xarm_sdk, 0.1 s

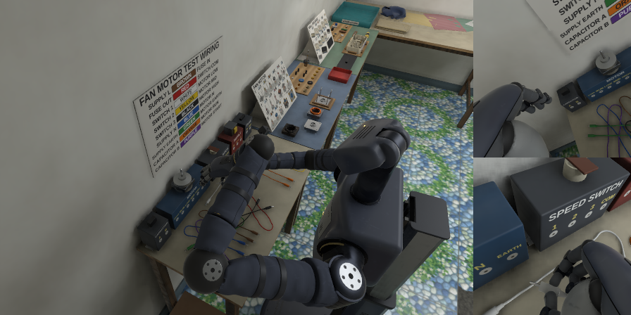R 585 -246 51, 24 43 -87, 48 -83 -28, 1, tips 18 35 106, 19 56 108, 6 45 63, -10 43 56, -22 42 51. L 438 51 447, 0 0 -100, -100 0 0, 96, tips 15 12 123, 21 -106 124, 4 -106 125, -13 -107 122, -28 -104 102. Camera 187 613 1166, 25 -66 -70, -93 -37 1
right.set_servo_cartesian([585.2, -246.1, 51.4, -162.4, -23.9, 22.4])
right.set_gripper_position(7)
right.move_thumb(17.8, 34.5, 106.1)
right.move_index(18.6, 55.8, 108.0)
right.move_middle(6.2, 44.9, 63.0)
right.move_ring(-10.4, 42.6, 55.7)
right.move_little(-21.9, 41.6, 51.0)
left.set_servo_cartesian([438.4, 50.7, 446.7, 180.0, 0.0, -89.9])
left.set_gripper_position(850)
left.move_thumb(15.0, 12.0, 123.1)
left.move_index(21.1, -105.6, 124.2)
left.move_middle(4.0, -106.2, 125.3)
left.move_ring(-12.6, -106.9, 121.5)
left.move_little(-28.2, -104.3, 102.2)

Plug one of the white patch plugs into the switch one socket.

right.set_servo_cartesian([589.8, -258.8, 50.2, -161.2, -23.5, 13.9])
right.set_gripper_position(0)
right.move_thumb(18.5, 39.7, 103.9)
right.move_index(19.4, 50.1, 105.3)
right.move_middle(6.2, 44.9, 63.4)
right.move_ring(-10.6, 42.8, 55.6)
right.move_little(-21.4, 41.2, 52.0)
left.set_servo_cartesian([438.3, 50.6, 446.6, 180.0, 0.0, -90.0])
